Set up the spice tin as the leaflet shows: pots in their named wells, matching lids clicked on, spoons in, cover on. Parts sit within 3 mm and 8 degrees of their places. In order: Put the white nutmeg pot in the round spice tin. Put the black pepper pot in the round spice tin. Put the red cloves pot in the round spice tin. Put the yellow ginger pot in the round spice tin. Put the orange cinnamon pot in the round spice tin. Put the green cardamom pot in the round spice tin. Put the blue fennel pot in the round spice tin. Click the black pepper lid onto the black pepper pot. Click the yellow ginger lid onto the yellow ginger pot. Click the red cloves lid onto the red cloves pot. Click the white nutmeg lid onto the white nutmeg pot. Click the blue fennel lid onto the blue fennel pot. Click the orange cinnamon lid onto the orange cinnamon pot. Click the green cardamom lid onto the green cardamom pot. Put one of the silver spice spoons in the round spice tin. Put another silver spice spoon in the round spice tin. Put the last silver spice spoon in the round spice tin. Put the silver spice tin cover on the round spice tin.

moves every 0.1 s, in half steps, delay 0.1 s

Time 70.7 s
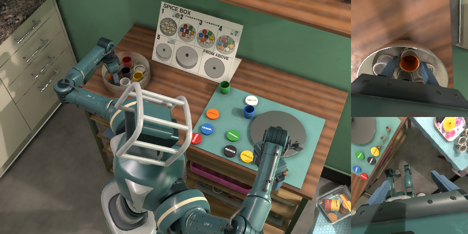C554 R561806410500600502542502409110e532759341 L407876582500600502448498585059e374818513

L512440499e502494506
L528438496500500500505e505492512
L558456492
L585478488
L597492485
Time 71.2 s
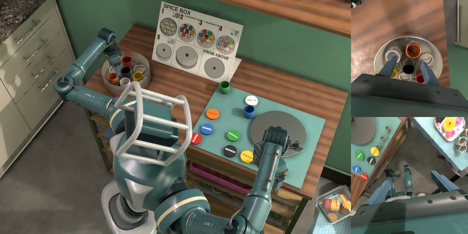C554 R561806410500600502542502409110e532758341 L413862581500600503448498585064e375816516

L599494483e527502542
L599496485e533504550
L598496489e540502551
L600496489500500500504e544498555
L601496487e550502555
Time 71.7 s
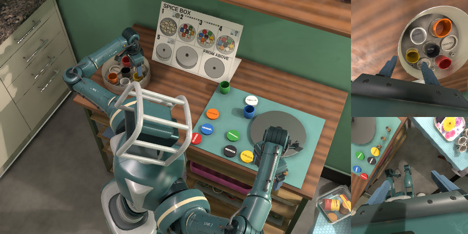C554 R561806410500600502542502409110e532759341 L443860577500600502448498585064e386815531

L603496487e556500556
L605498485
L603498485
L601498485
L599500485
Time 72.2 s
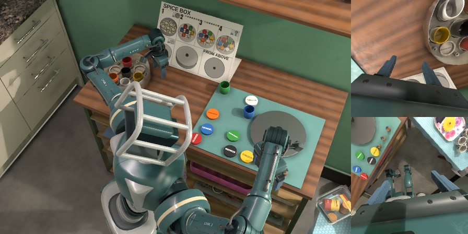C554 R561806410500600502542502409110e532758341 L468859573499600503448497585068e400815543

L599500485
L599502487
L602504489
L603506487
L603506487
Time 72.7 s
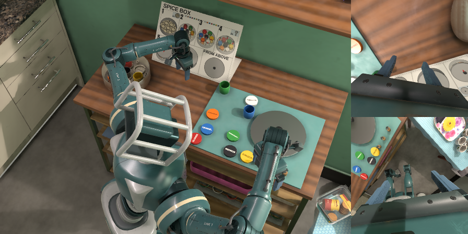C554 R561806410500600502542502409110e532758341 L498860569499600502448498585068e428816555

L601506487
L601506485
L599508485
L597508483
L589508486
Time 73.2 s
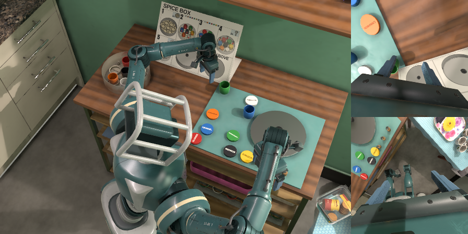C554 R561806410500600502542502409110e532758341 L525862565499600502448498585068e454818556

L581508489e577494487
L559518490
L538528493
L516530499
L504524502
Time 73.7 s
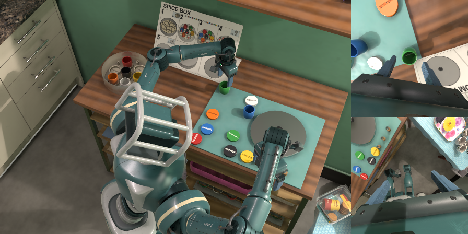C554 R561806410500600502542502409110e532759341 L541866563499600502448497585068e467818553

L500514500
hold
hold
hold
L500506504500500500503
L500516506500500500497
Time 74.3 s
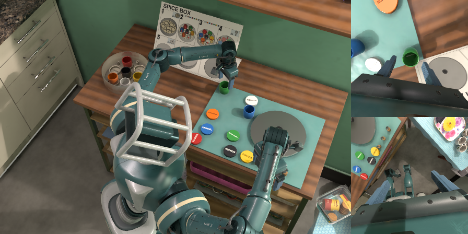C554 R561806410500600502542502409110e532759341 L542869563499600503448498585068e467819553

L500530506
L498538506
L498534504
L498524502
L500510500
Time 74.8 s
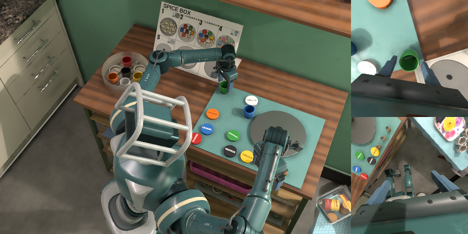C554 R561806410500600502542502409110e532759341 L542877564499600502448498585065e467822553

hold
hold
L500500500500500500460
L500500500500500500460
L500500500500500500460
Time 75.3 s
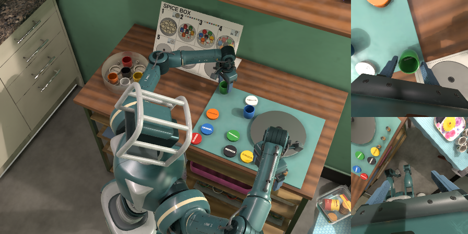C554 R561806410500600502542502409110e532759341 L542878564499600503448498585056e467823553

L500500500500500500460
L500500500500500500490
L500500500500500500490
L500500500500500500490
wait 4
L500492498
L502480498
L502464500
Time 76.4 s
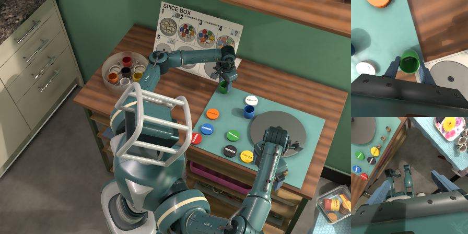C554 R561806410500600502542502409110e532759341 L542876564499600503448497585048e467822553

L500452500
L496438500
L488432503
L459446515
L428468527
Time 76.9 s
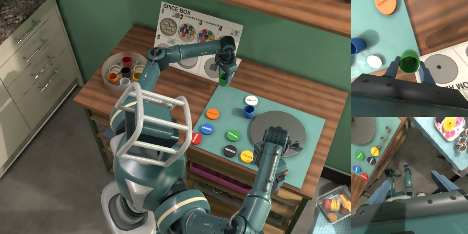C554 R561806410500600502542502409110e532759341 L540862564500600503448498585048e467818554

L408484532
L404488531
L406488530
L406488530498500500500
L406492530
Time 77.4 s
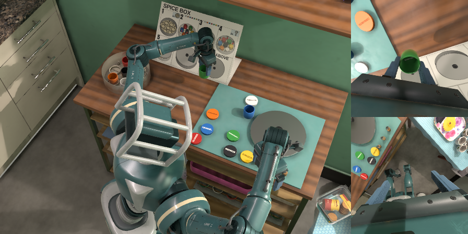C554 R561806410500600502542502409110e532759341 L515858573500600503448498585048e445816557

L406494530
L406496530
L404496533
L406496534
L408498534
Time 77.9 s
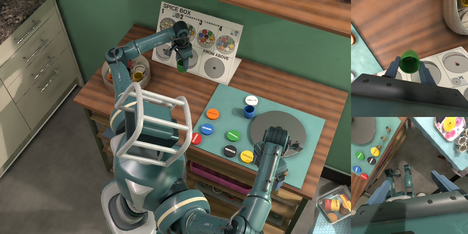C554 R561806410500600502542502409110e532759341 L490856581500600502448498585048e423816554

L408500532
L406500532
L406502532
L408502532
L406502532
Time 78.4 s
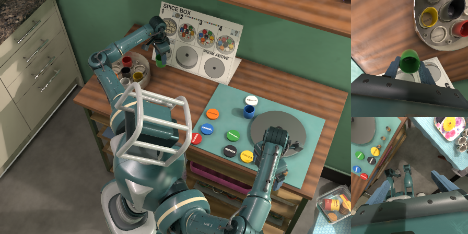C554 R561806410500600502542502409110e532759341 L464856590500600502448498585048e406816547

L404502533
L406506534e464504476
L412512532e470506478
L439536522e479504483
L469560512
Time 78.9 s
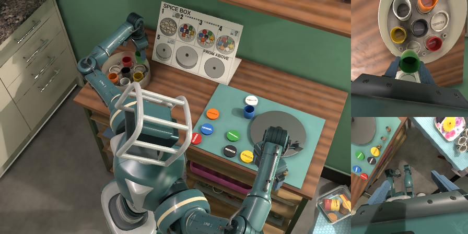C554 R561806410500600502542502409110e532759341 L439860599500600502448499585048e394816539

L488562505
L496552500
L500538498
L500526498
L500512500
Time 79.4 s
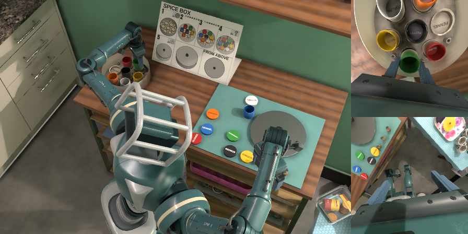C554 R561806410500600502542502409110e532759341 L437873600500600502448498585048e393815538

L500504500
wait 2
L502502500
L502508498
L502516498
L500520498
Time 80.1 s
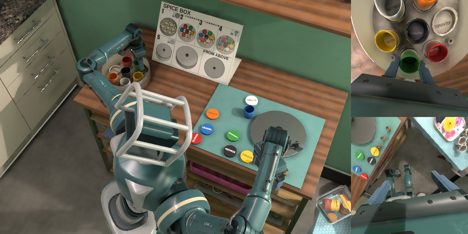C554 R561806410500600502542502409110e532759341 L438875599500600502448498585048e393815538

L500520500
L500514498
L500508498
hold
hold
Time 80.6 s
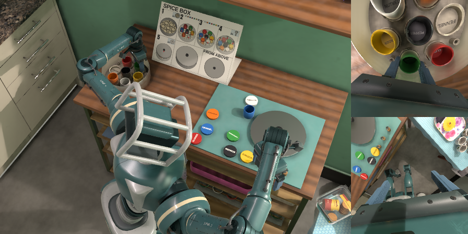C554 R561806410500600502542502409110e532759341 L438878599500600503448498585048e394815538

hold
L498500498500500500514
L498500498500500500511
hold
hold
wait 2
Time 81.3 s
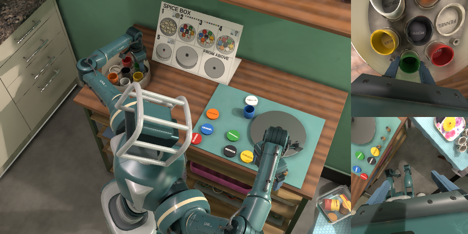C554 R561806410500600502542502409110e532759341 L438879599500600503448498585048e393815538

hold
hold
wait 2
L500490500
L500480500
L498466500
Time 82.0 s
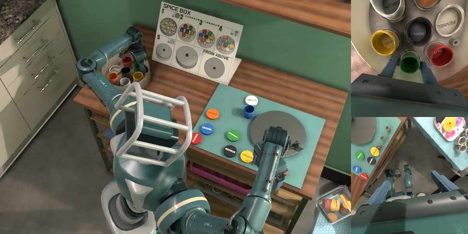C554 R561806410500600502542502409110e532759341 L438878599500600502448498585059e393815538

L500452498e498504500
L510440493500504500500e502506502
L523438488500506500505
L552458474500512500500
L579480459498518500500
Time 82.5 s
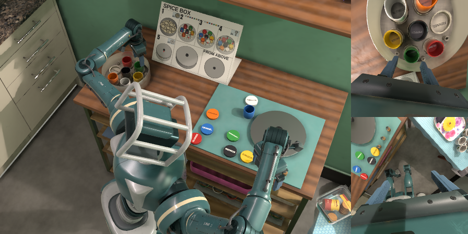C554 R561806410500600502542502409110e532759341 L441863597500600503450498587064e394816539

L591494450498520502500
L591496446500520500500
L589496448500520500500
L589494450500522500500
L591492450500522500504
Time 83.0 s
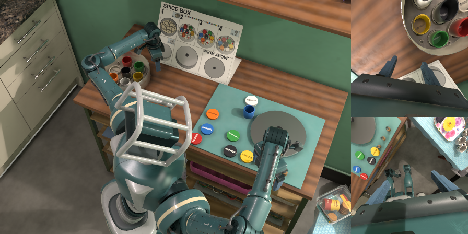C554 R561806410500600502542502409110e532759341 L465861584500600503468498595064e402815545

L591492450498520500500
L589492450498520498500
L589494452500520498500
L587496452500520500500
L587498452500522500500e572500523
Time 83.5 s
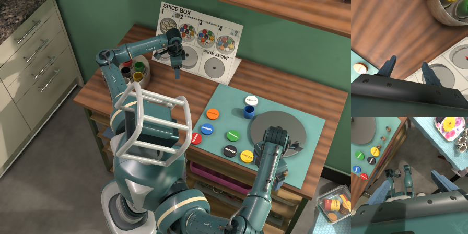C554 R561806410500600502542502409110e532759341 L487859571501600502485498599068e415816551

Re502498498 L589500452500522500500e576496521
L589500452500520500500e581496517
L589500452500520500500e583500512
L589504450500520498500e585500508
L589506450500520498500e588502502
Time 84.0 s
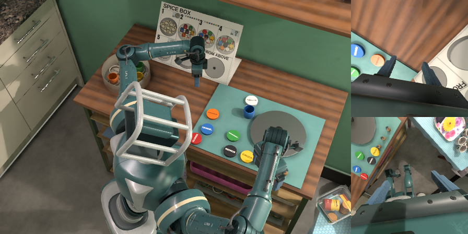C554 R561806410500600502542502409110e532759341 L511859558500600502505498600068e437816557

L589508450500520500500e592502498
L591508448500522500500e592500492
L589506448500522498500
L589506448500520498500
L589506448500520500500
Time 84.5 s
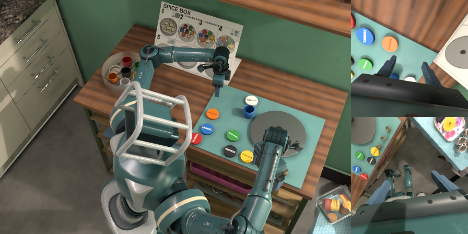C554 R561806410500600502542502409110e532758341 L535861544501600502524498597068e461816555

L591506450500520500500
L591506452500520498500
L583506454500520498500
L571506459500518500500
L552518470500512498500
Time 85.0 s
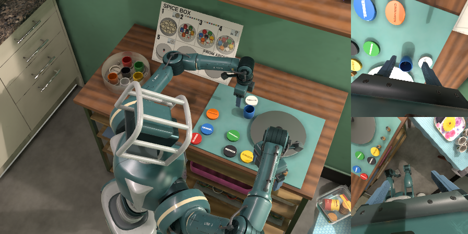C554 R561806410500600502542502409110e532758341 L559863531501600501542498591068e486816545

L531530482500508498500
L514530493
L504524498
L500512500
hold
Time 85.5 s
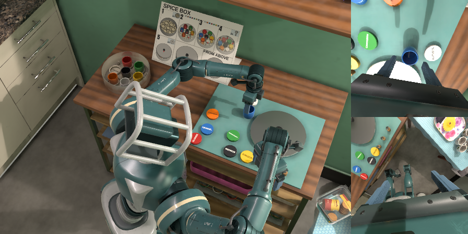C554 R561806410500600502542502409110e532758341 L567869526501600501548498588068e493819540

hold
L500500500
L500502500500500500503
L500508500
L500516502500500500495
L502530502
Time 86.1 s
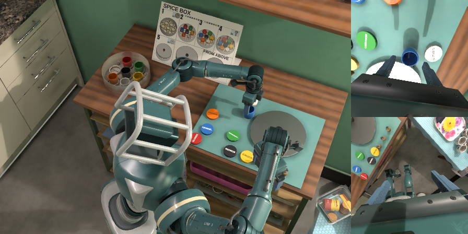C554 R561806410500600502542502409110e532758341 L567870526502600501548498588071e493820540

L502538500
L502534500
L500524500
hold
hold
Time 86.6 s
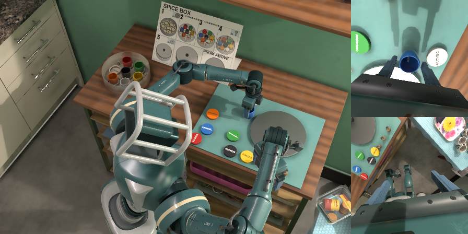C554 R561806410500600502542502409110e532758341 L567878526502600501548498588064e493823539

hold
L500500502500500500460
L500500500500500500460
L500500500500500500460
L498500500500500500460
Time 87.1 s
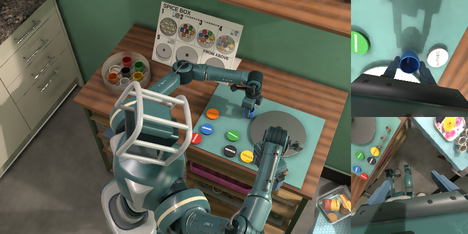C554 R561806410500600502542502409110e532758341 L567878526502600501548498588048e493823539

L500500500500500500490
L500500500500500500490
L500500500500500500490
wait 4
L500490500
L500478500
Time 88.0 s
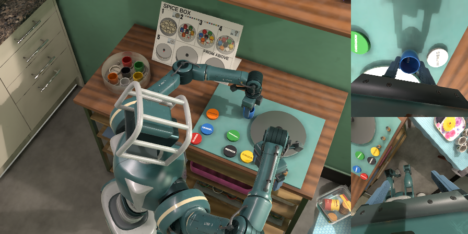C554 R561806410500600502542502409110e532758341 L567878526502600501548498588048e493823539

L502462500
L500450500
L496436500
L484428505
L453446521
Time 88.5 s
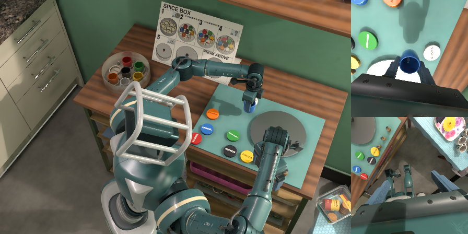C554 R561806410500600502542502409110e532758341 L567865527502600501548498588048e493818540

L420474537
L405490544
L405494542
L403494543
L401494545
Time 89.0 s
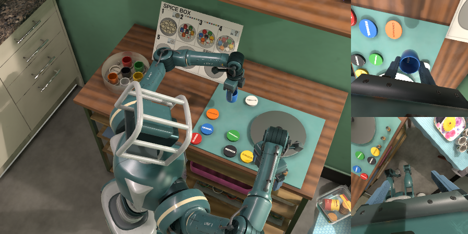C554 R561806410500600502542502409110e532758341 L545859536502600501548498588048e474816551

L401494545
L403492543
L403494543
L403496543
L403498543
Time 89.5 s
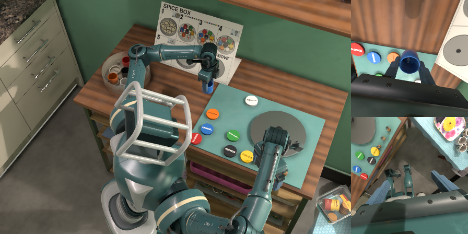C554 R561806410500600502542502409110e532758341 L518857548502600501548498588048e447816557

L403498543
L403496545
L403496545
L403498545
L405498544e420504467
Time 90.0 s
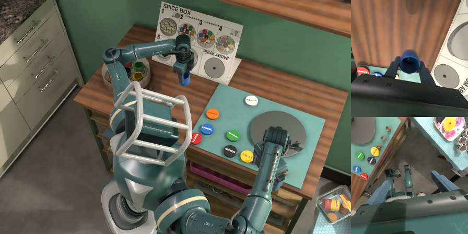C554 R561806410500600502542502409110e532758341 L489856561502600501548498588048e415815551

L405498544e425506465
L405498544e429504463
L403498545e435502460
L403500543e441504460
L403502543e447504459
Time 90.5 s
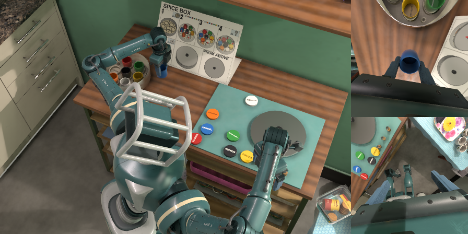C554 R561806410500600502542502409110e532759341 L463856573502600501548498588048e397816541

L404504540e453502461
L405504542e459502463
L405504542e466500466
L403504545e472500470
L403504545e478500475
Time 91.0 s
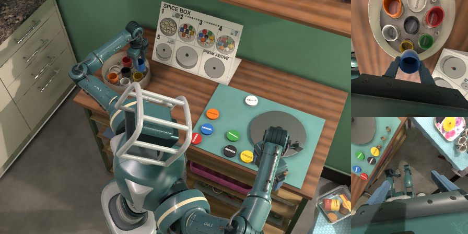C554 R561806410500600502542502409110e532759341 L437857585502600501548498588048e386817531

L405500544e485500483
L405496546e489498489
L405500544e493496492
L409510542e496498496
L434534530e498504498
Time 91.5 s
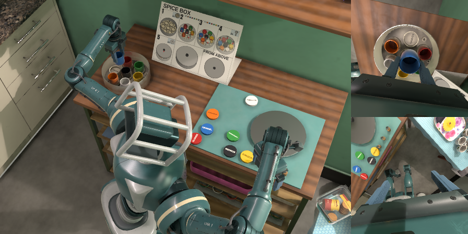C554 R561806410500600502542502409110e532759341 L413857596502600501548498588048e384816528

L463556519
L486562507
L500554500
L504540498
L500526498
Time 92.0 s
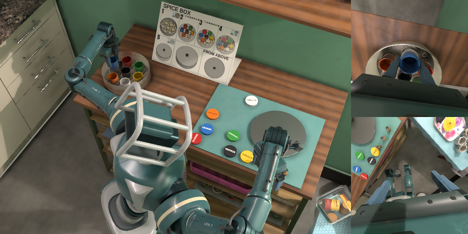C554 R561806410500600502542502409110e532759341 L406871599502600501548498588048e383818528

L498512498
L500504500
hold
hold
L500504500
L500510500
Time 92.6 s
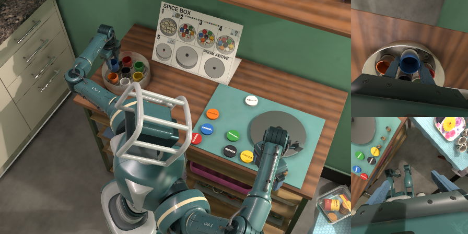C554 R561806410500600502542502409110e532759341 L406873599502600501548498588048e383818527

L500516500
L500520500e500510498
L500518500
L498512500
L498506500
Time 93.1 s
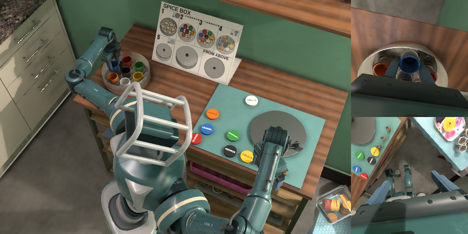C554 R561806410500600502542502409110e532759341 L407877599502600501548498588048e383819527

hold
hold
L498500500500500502514
L498500500500500502511
hold
hold
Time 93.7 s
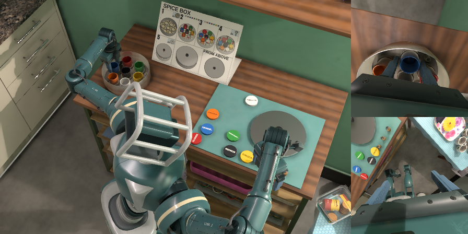C554 R561806410500600502542502409110e532759341 L406878599501600501548499588059e383819527

hold
hold
L500492500
L500480498
L500464498
L504452496500500500504
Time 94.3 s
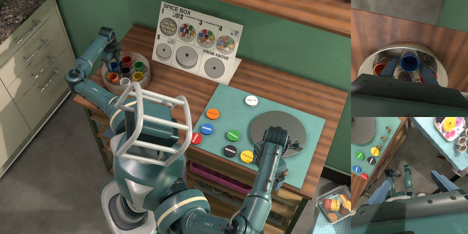C554 R561806410500600502542502409110e532759341 L406875598501600501548499588059e383818527

L519450489
L539454479e498500496
L564472468
L581492458
L589498454
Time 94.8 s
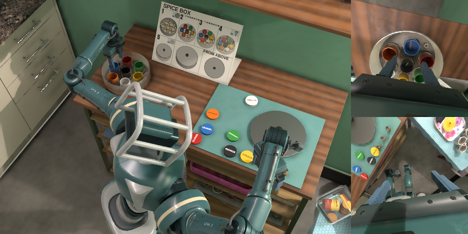C554 R561806410500600502542502409110e532759341 L417865593501600501548498588063e382817526

L593496452500500498500e509504509
L593496452e511506515
L591498450500500498505e515502519
L591496452e522500525
L591494452e528498532
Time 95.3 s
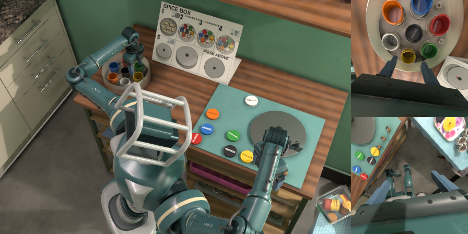C554 R561806410500600502542502409110e532759341 L439864581501600502548498588067e385818529

L591498454e534498536
L591500452
L589500450
L583502446
L578502439
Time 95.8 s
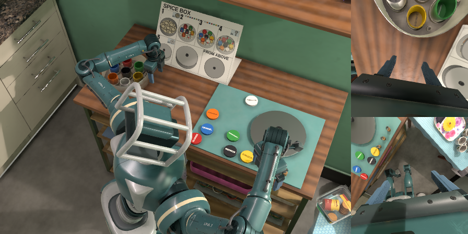C554 R561806410500600502542502409110e532759341 L466863566502600502548498588068e397817541

L576502433
L573504429
L573506427
L573506427
L573508425498500500504
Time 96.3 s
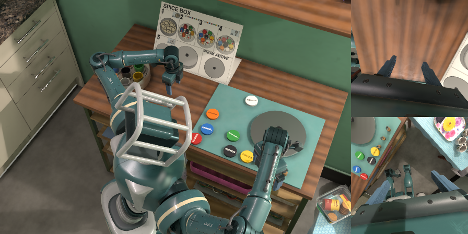C554 R561806410500600502542502409110e532759341 L486864548502600502548498588068e413817550

L569508421e584496530
Re502494498 L565508421500500500497e588492524
L563508424e592494520
L563508424e595500514
L561508422e599502507
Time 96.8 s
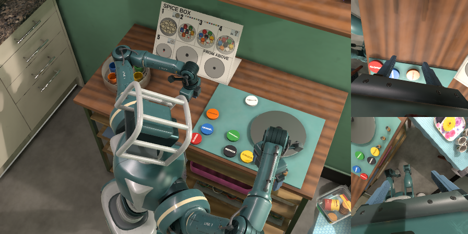C554 R561806410500600502542502409110e532758341 L504867527501600502548498588069e438816557

L561510422e602502501
L563510420e606502493
L565508419e607500485
L563508422
L563508422
